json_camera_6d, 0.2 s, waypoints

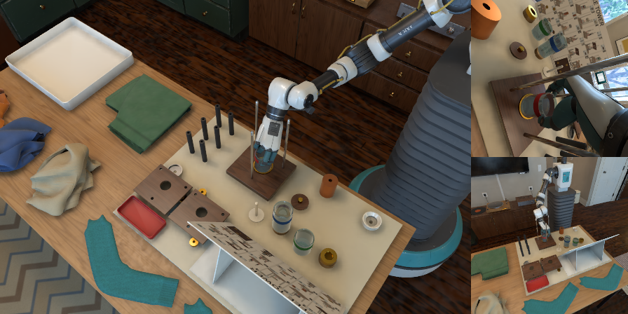R 94 -8 1328, -29 53 80, -7 82 -57, 50, tips 15 12 125, 24 77 126, 6 77 126, -10 43 56, -22 42 51. Base. Camera 1199, -3 -56 -83
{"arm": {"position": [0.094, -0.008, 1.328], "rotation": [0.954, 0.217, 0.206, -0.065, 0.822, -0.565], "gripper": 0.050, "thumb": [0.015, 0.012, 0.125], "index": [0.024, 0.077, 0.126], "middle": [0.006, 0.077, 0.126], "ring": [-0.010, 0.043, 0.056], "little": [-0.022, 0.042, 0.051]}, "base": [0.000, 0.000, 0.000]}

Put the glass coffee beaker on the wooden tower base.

{"arm": {"position": [0.095, -0.006, 1.331], "rotation": [0.954, 0.217, 0.205, -0.066, 0.823, -0.565], "gripper": 0.035, "thumb": [0.016, 0.033, 0.121], "index": [0.023, 0.068, 0.124], "middle": [0.006, 0.066, 0.123], "ring": [-0.010, 0.043, 0.056], "little": [-0.021, 0.041, 0.052]}, "base": [0.000, 0.000, 0.000]}
